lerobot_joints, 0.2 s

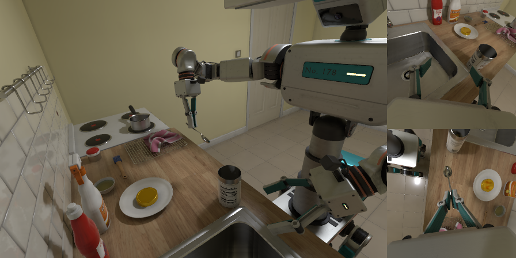R joints 79 59 -62 108 -120 113 -101, 530 -300 1125, 12 30 -95, 91 34 22, 8. L joints 37 47 -44 128 -150 66 0, 558 121 1049, 59 -59 -55, -71 -70 0, 112. Torso joints 370. Camera 877 326 1457, -44 -78 -44, -85 52 -8
{"right_j1.pos": 79.2, "right_j2.pos": 59.2, "right_j3.pos": -61.7, "right_j4.pos": 107.6, "right_j5.pos": -120.1, "right_j6.pos": 112.6, "right_j7.pos": -100.6, "right_grip.pos": 5, "left_j1.pos": 37.0, "left_j2.pos": 47.4, "left_j3.pos": -43.7, "left_j4.pos": 127.5, "left_j5.pos": -149.9, "left_j6.pos": 66.0, "left_j7.pos": 0.0, "left_grip.pos": 78, "t1.pos": 369.5}

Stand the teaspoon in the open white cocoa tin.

{"right_j1.pos": 91.7, "right_j2.pos": 49.2, "right_j3.pos": -70.4, "right_j4.pos": 109.0, "right_j5.pos": -129.0, "right_j6.pos": 120.9, "right_j7.pos": -108.1, "right_grip.pos": 5, "left_j1.pos": 37.0, "left_j2.pos": 47.5, "left_j3.pos": -43.7, "left_j4.pos": 127.5, "left_j5.pos": -149.7, "left_j6.pos": 65.9, "left_j7.pos": 0.0, "left_grip.pos": 78, "t1.pos": 369.5}
